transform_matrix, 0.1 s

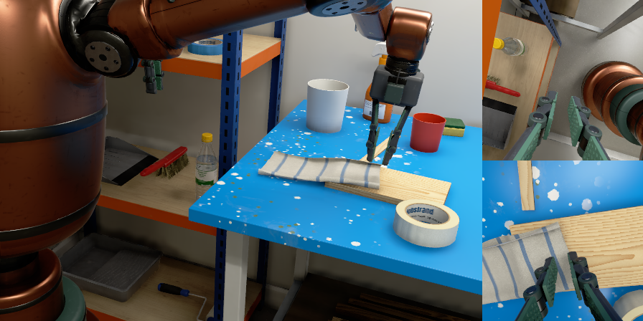R 416 -661 72, 0 8 -100, 3 -100 -8, 20. L 439 -97 135, 6 -4 -100, -100 -3 -5, 20. Camera -709 -777 522, 85 33 -41, 38 -92 5
right matrix: 0.999 0.032 -0.004 0.416 0.032 -0.997 0.077 -0.661 -0.002 -0.077 -0.997 0.072; gripper: 0.020
left matrix: 0.028 -0.998 0.056 0.439 -0.999 -0.030 -0.043 -0.097 0.044 -0.054 -0.998 0.135; gripper: 0.020

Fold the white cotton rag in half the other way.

right matrix: 0.999 0.036 -0.005 0.417 0.036 -0.997 0.071 -0.662 -0.003 -0.071 -0.997 0.069
left matrix: 0.028 -0.998 0.056 0.439 -0.999 -0.030 -0.042 -0.097 0.043 -0.055 -0.998 0.135
